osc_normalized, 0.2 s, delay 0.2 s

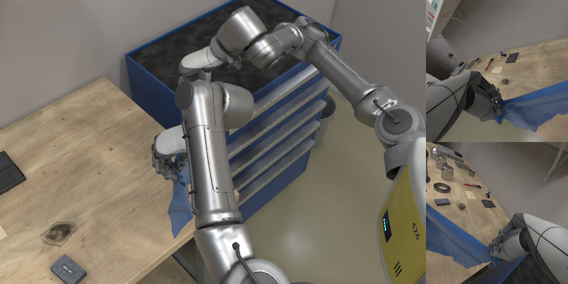R 589 -332 1191, 1 5 -100, 99 -14 0, 0, tips 17 42 136, 26 53 135, 7 54 137, -11 51 132. L 617 -109 1193, 0 -1 -100, -100 -7 0, 0, tips 18 -45 134, 25 -59 135, 6 -58 135, -11 -53 131. Camera 518 481 1964, 2 -65 -76, -100 -4 1

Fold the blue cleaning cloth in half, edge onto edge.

[0.002, -0.002, -0.020, -0.012, 0.001, 0.000, 1.00, 0.000, 0.000, 0.000, 0.000, 0.000, 0.000, 0.000, 0.000, 0.000, 0.000, 0.000, 0.000, 0.002, -0.003, -0.049, -0.010, 0.000, -0.001, 1.00, 0.000, 0.000, 0.000, 0.000, 0.000, 0.000, 0.000, 0.000, 0.000, 0.000, 0.000, 0.000]
